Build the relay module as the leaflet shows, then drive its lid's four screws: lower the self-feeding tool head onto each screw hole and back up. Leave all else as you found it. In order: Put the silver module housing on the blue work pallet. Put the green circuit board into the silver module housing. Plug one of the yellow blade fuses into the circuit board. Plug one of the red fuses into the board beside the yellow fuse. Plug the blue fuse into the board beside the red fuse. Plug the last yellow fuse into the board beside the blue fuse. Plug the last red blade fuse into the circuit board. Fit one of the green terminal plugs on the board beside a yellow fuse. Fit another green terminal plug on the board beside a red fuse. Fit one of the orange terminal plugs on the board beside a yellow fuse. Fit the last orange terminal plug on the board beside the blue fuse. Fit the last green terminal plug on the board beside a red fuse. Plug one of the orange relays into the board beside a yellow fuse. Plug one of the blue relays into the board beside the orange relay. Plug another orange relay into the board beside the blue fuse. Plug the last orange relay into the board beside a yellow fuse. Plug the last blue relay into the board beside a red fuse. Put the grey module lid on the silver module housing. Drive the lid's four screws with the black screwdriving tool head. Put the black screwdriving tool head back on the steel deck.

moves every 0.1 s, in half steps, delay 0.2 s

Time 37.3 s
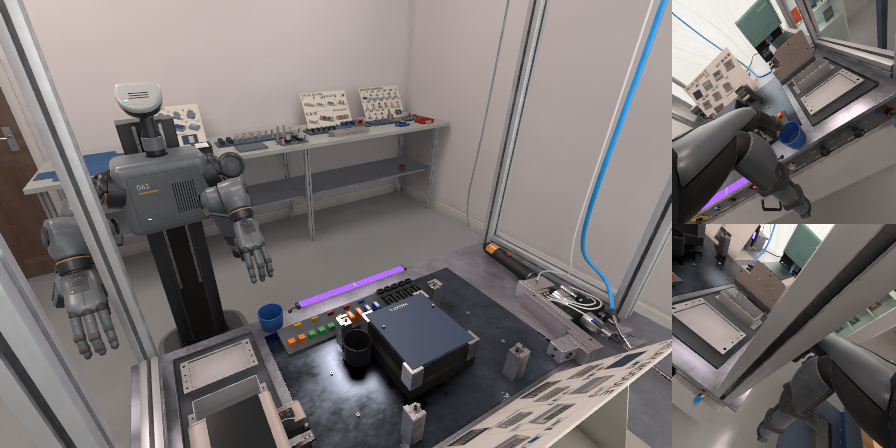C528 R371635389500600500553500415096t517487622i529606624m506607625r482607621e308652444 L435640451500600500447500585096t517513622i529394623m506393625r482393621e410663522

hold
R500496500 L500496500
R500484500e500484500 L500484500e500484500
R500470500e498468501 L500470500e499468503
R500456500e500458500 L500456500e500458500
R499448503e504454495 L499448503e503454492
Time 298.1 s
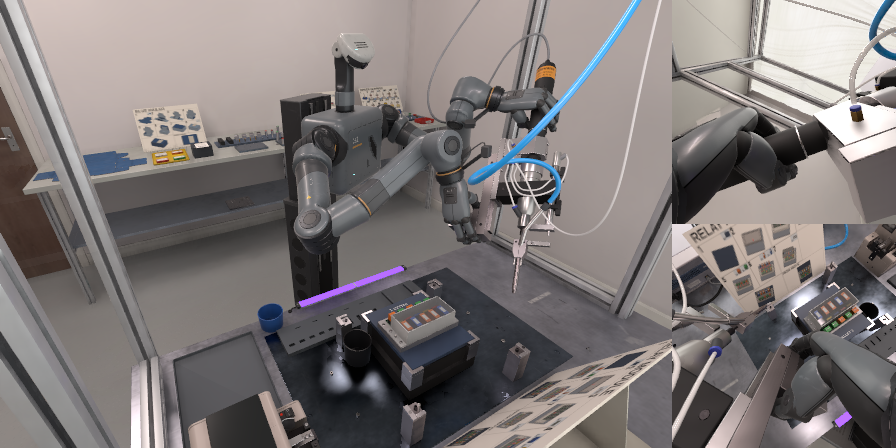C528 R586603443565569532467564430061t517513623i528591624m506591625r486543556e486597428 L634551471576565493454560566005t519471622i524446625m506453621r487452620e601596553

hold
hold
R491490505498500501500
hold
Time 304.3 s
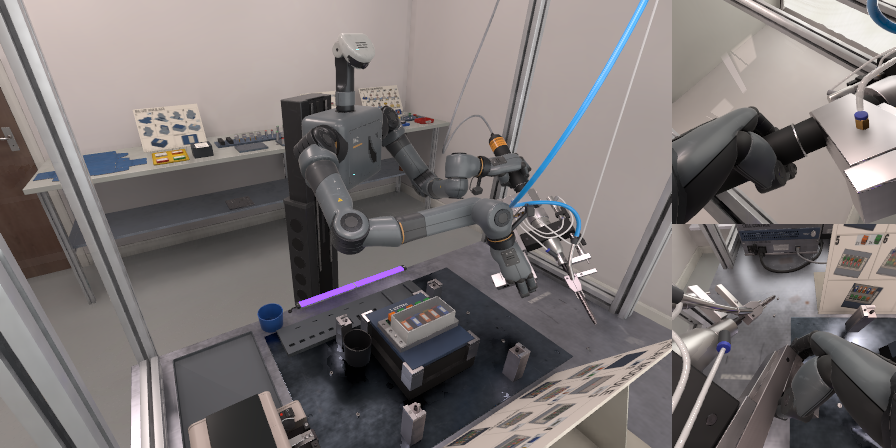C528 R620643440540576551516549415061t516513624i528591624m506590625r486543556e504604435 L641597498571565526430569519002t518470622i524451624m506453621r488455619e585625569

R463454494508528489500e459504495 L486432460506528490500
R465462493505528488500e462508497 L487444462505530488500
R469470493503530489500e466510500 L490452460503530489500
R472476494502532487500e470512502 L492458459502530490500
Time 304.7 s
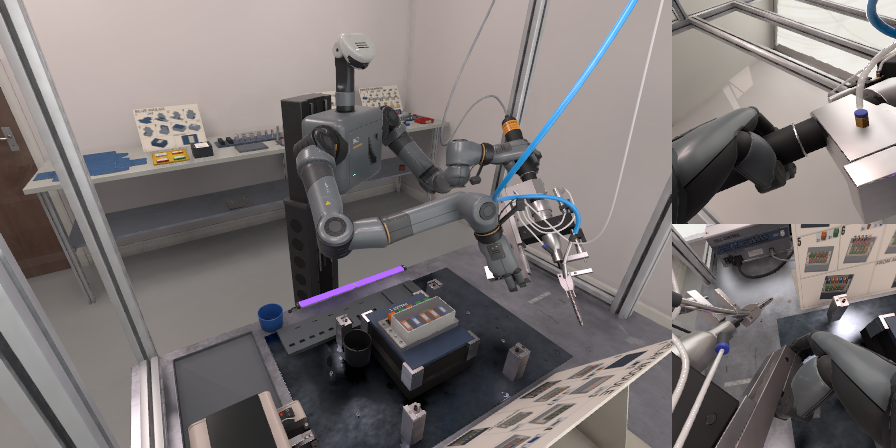C528 R613636438555568549504556417061t516513624i528591625m506590625r486543556e495605433 L641584487579558518440571537001t518470622i524452623m506453621r488454619e590619565

R476478492502532487500e471514506 L493464461501532488500
R476482492501530488500e478516509 L491470462499532489500
R477484494499530489500e482516509 L491472462500530491500
R477484491500530491500e485516510 L489472458500532491500
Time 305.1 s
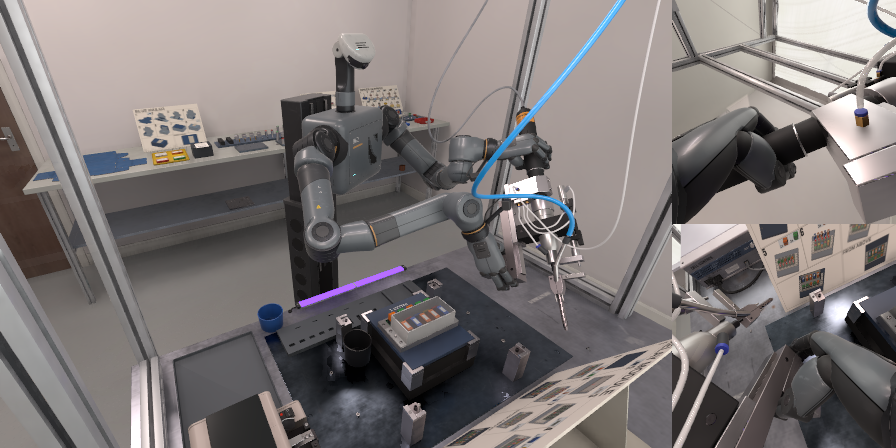C528 R609634436570561538491560420061t516513624i528591625m506591625r486543556e488608434 L642577476587550502456574552001t518469621i524452623m506453621r488454619e594616566

R477486490500530491500e490522515 L490474455499532494500
R477486487500532491500e492532524 L488474452499532494500
R477486487500532491500e500540534 L487474450499532494500
R477482487498532492500e503540537 L487474450497532495500
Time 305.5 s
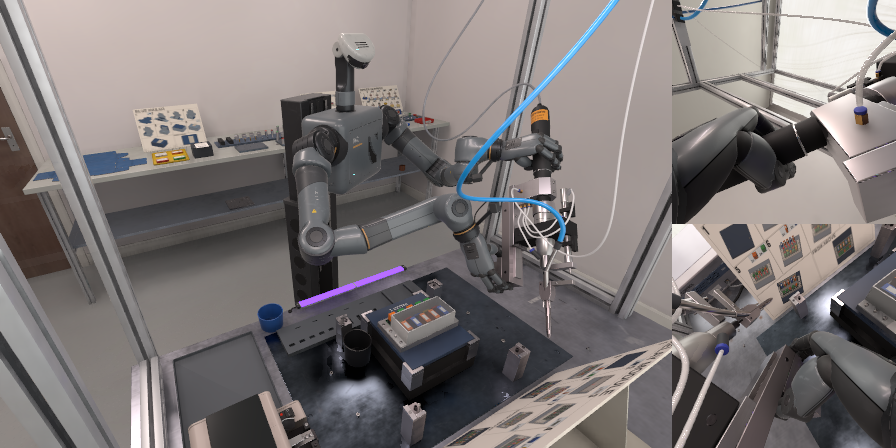C528 R606634433581554522479562425061t515513624i528591625m506591625r486543556e484613437 L642574465588544483474575560000t518469621i524452623m506453621r488454619e597613568

R476484485499532494500e509540538 L487478448498532496500
R477484483499532494500e511538539 L487478446500532496500e516474492
R478484480497532495500t508527495e517534541 L486478442500532496500e515470485
R480486479497532495500e521530541 L485478440499532498500e511472478
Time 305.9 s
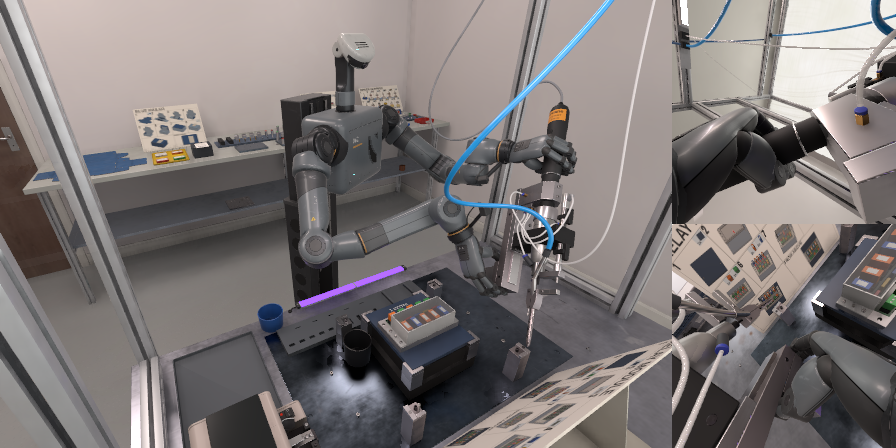C528 R602634428587549503466565432061t515514624i528591625m506591625r486543556e484622446 L641572451585539463493576565000t517469621i524452623m506453621r488454619e599609566

R481486481497534495500e524528542 L485478440499534498500e507472474
R482484482498532496500e528524540 L483478446499532498500e506472472
R485484485498528496500t503527495e529520539 L482478453499528498500e504472473
R487484489499522498500e527516535 L483480464500522500500e503474476
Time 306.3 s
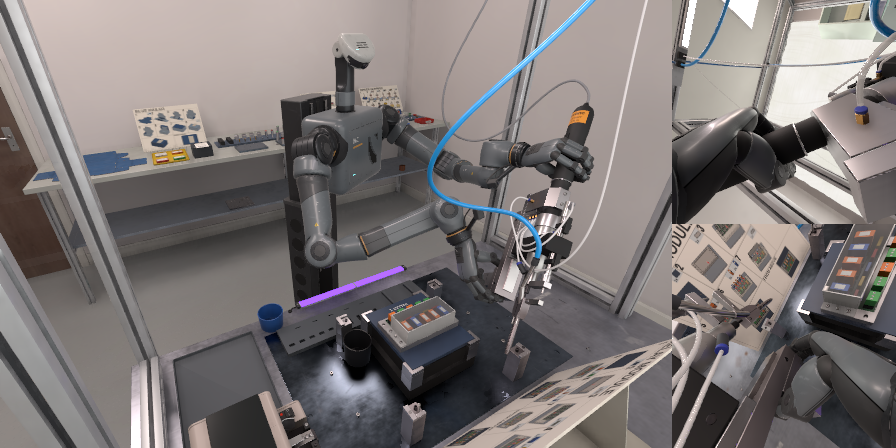C528 R599634421587545483454566441061t516514624i528591625m506591625r486543556e487629455 L640570435575535445512576564000t517469621i524452623m506453621r488454619e601604561

R488484495499516498500e523510526 L486482478500516500500e502478483
R491484500497512499500e516506517 L487482489499512503500e504482491
R491484505498506501500 Le508484498
hold
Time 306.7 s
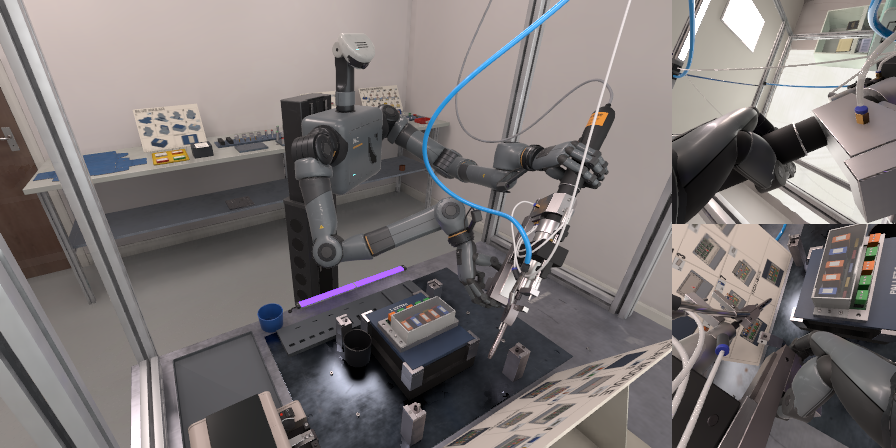C528 R597634417585543469447568450061t514514623i528592625m506591625r486543556e491633463 L638569424567533433524575561000t517469621i524452623m506453621r488454619e600600555

hold
hold
R495486507
hold
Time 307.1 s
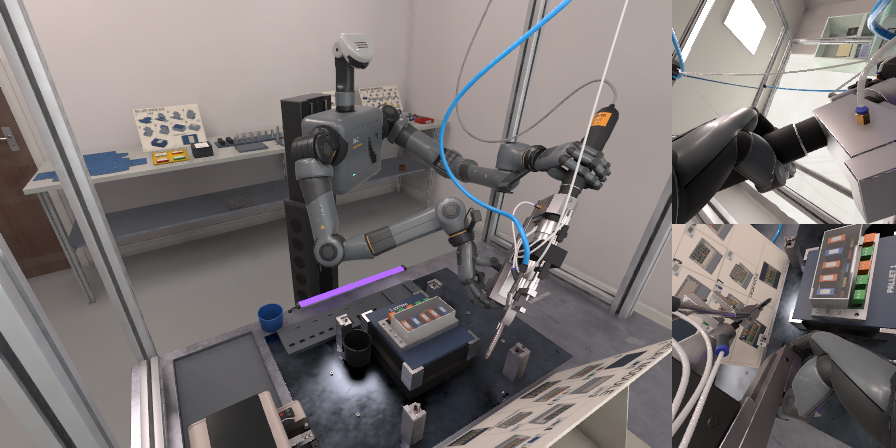C528 R597634416584543467446568451061t514514623i528592625m506591625r486543556e492633464 L638569423565533431525576560000t517469621i524452623m506453621r488454619e599600554

R493486508
hold
L489484508
R492486506
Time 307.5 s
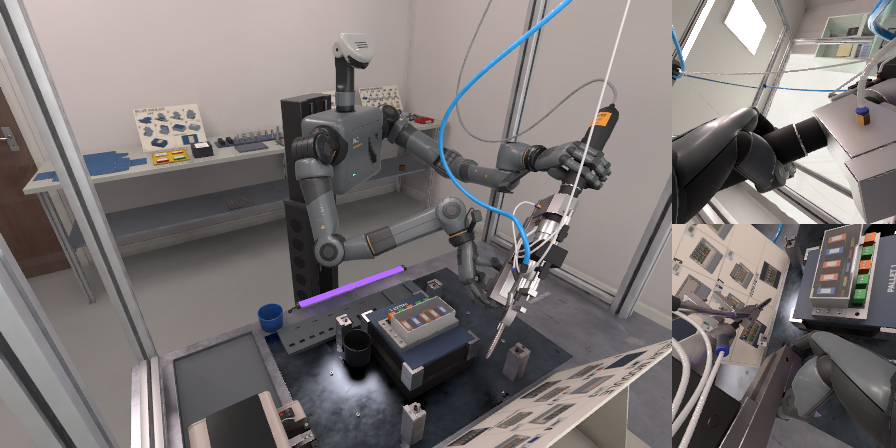C528 R597634416584543467446568451061t514514623i528592625m506591625r486543556e492633464 L638569423565533431525576560000t517469621i524452623m506453621r488454619e599600554

hold
hold
hold
hold
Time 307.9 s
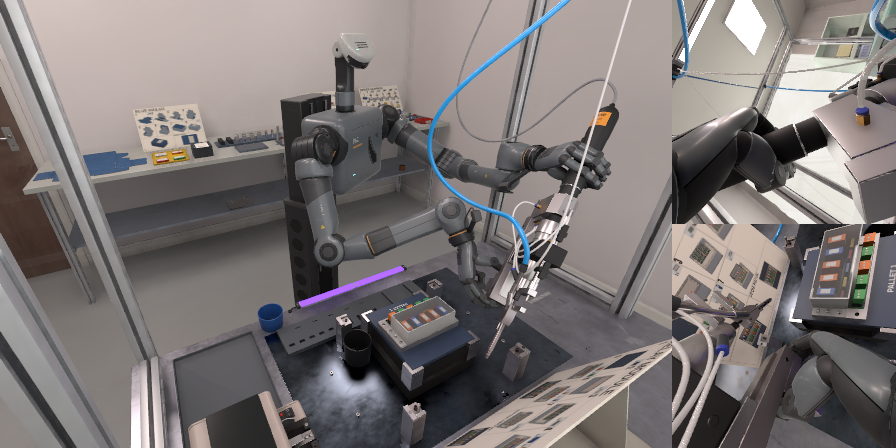C528 R597634416584543467446569451061t514514623i528592625m506591625r486543556e492633464 L638569423565533431525576560000t517469621i524452623m506453621r487454619e599600553

hold
R493486508 L490486512
hold
hold
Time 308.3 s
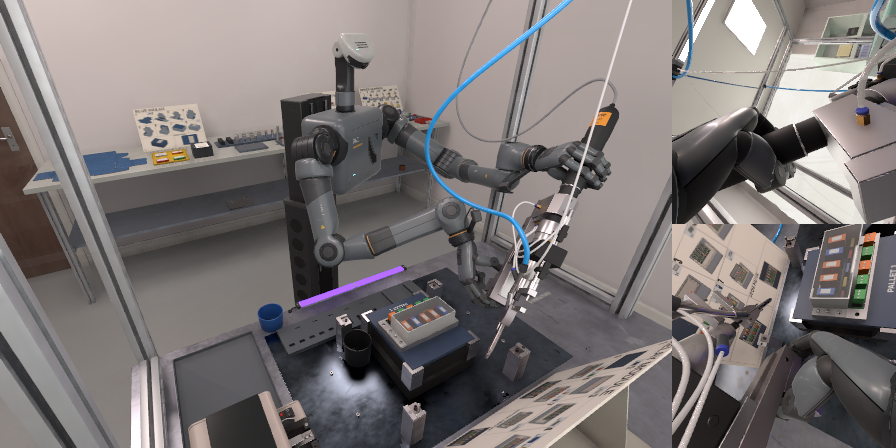C528 R597634416584543467446568451061t514514623i528591625m506591625r486543556e492633464 L638569423565533431525576560000t517469621i524452623m506453621r487454619e599600553

hold
hold
hold
hold
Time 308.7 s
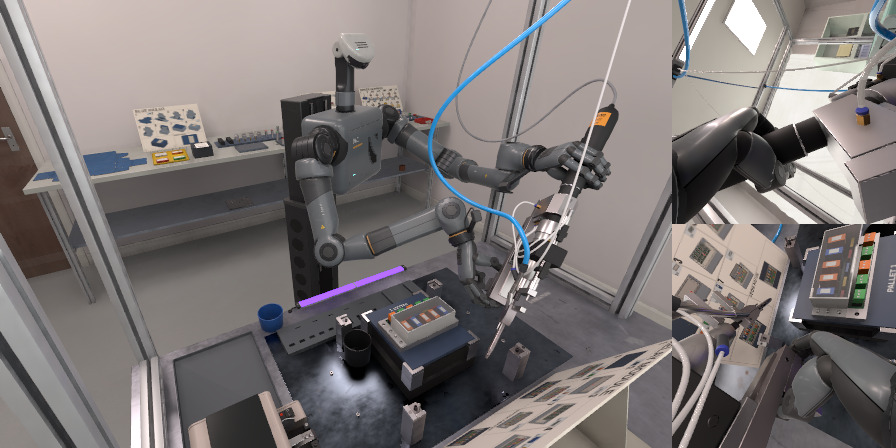C528 R597634416584543467446568451061t514514623i528592625m506591625r486543556e492633464 L638569423565533431525576560000t517469621i524452623m506453621r488454619e599600554

hold
hold
R498488513496496502500 L493488522501496502500
R501492520496490502500e505506513 L496490536501490502500
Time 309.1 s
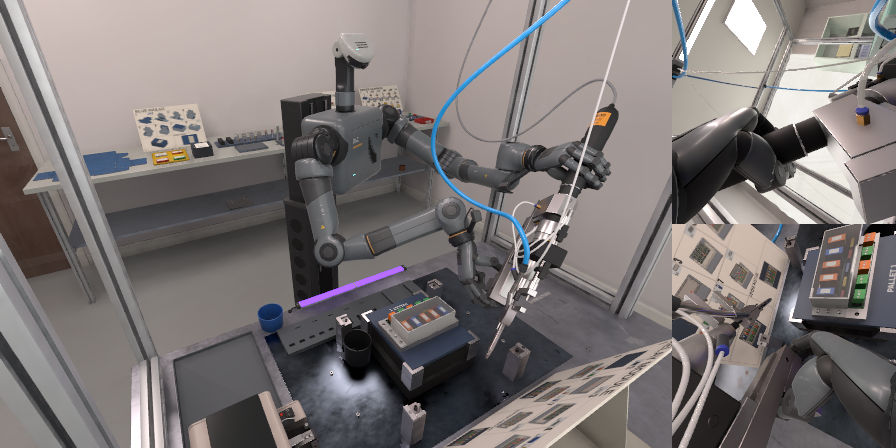C528 R597634416584543467446568451061t514514623i528592625m506591625r486543556e492633464 L638569423565533431525576560000t517469621i524452623m506453621r487454619e599600554

R508494528499486503500e507510526 L500496552501484502500
R514498536499480503500e510512531 L504498563501480502500e514510540
R520502542496474502500e506512529 L507502578502474504500e511516546
R524506546496470502500 L506506589502470504500e505524549
